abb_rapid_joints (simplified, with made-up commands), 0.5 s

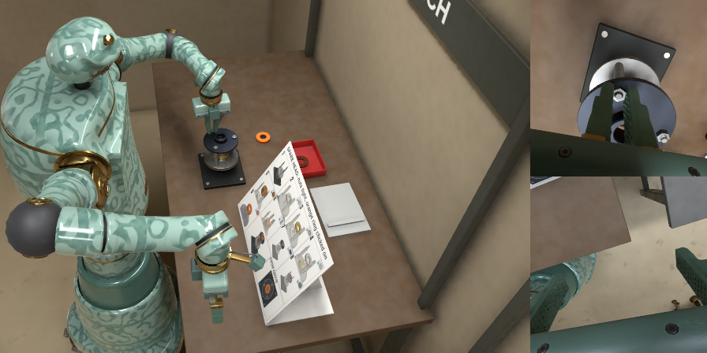R joints 12 129 -17 115 148 -82 33, 330 -465 320, 1 0 -100, 0 -100 0, 110. L joints 61 52 -62 129 121 -129 -143, 354 214 160, -1 0 -100, 98 18 -1, 12. Torso joints 390. Base. Camera 322 -1011 1290, 12 66 -74, 99 -12 5
T_ROB_R: MoveAbsJ [12.0,129.3,-16.5,114.9,147.7,-81.8,33.4], v10, fine, tool0;
T_ROB_R: g_MoveTo 110.0;
T_ROB_L: MoveAbsJ [60.5,51.6,-61.7,129.1,120.9,-129.3,-142.6], v10, fine, tool0;
T_ROB_L: g_MoveTo 12.3;
Set_torso [390.4];
Set_base [0.0,0.0,0.0];

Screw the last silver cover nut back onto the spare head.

T_ROB_L: MoveAbsJ [61.5,51.7,-62.7,129.0,120.7,-128.4,-137.6], v10, fine, tool0;
T_ROB_L: g_MoveTo 27.3;
